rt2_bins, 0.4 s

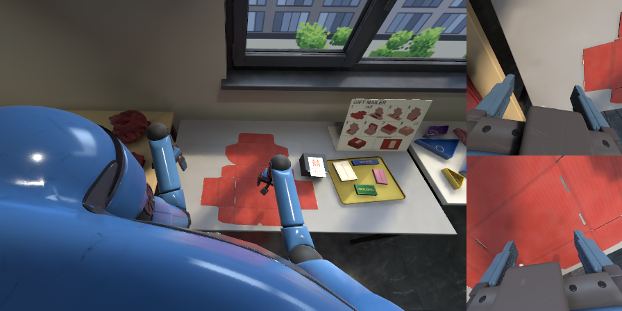R 462 14 852, 0 0 -100, 0 -100 0, 94. L 351 458 925, 0 0 -100, 0 -100 0, 94. Base. Camera 96 35 1655, 48 22 -85, 43 -90 0

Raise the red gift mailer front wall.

0 128 128 128 128 128 128 0 128 128 128 128 128 128 0 134 141 128
